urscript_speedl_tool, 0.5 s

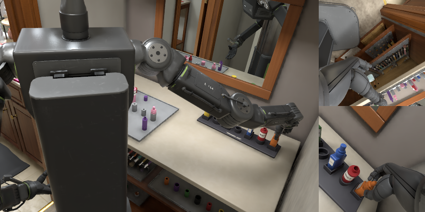R 575 715 894, 0 100 0, 53 0 85, 23, tips 13 21 104, 20 58 105, 6 56 105, -8 34 55, -18 33 50. L -328 806 702, 52 -22 82, -22 -97 -12, 81, tips 13 10 103, 18 -89 104, 3 -90 105, -11 -90 102, -24 -88 86. Base. Camera 1621, 4 56 83, 100 -8 0

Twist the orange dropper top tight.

speedl(in_tool([-0.002, -0.001, 0.000, 0.01, -0.01, 0.34]), a=5) # right
rq_move(197) # right
set_thumb([0.000, -0.001, 0.000]) # right
set_index([0.000, -0.015, 0.000]) # right
set_middle([0.000, -0.003, 0.001]) # right
set_ring([0.000, 0.000, 0.000]) # right
set_little([0.000, 0.000, 0.000]) # right
speedl(in_tool([0.000, 0.000, 0.000, 0.00, 0.00, 0.00]), a=5) # left
rq_move(0) # left
set_thumb([0.000, 0.000, 0.000]) # left
set_index([0.000, 0.000, 0.000]) # left
set_middle([0.000, 0.000, 0.000]) # left
set_ring([0.000, 0.000, 0.000]) # left
set_little([0.000, 0.000, 0.000]) # left
set_base([0.000, 0.000, 0.000])
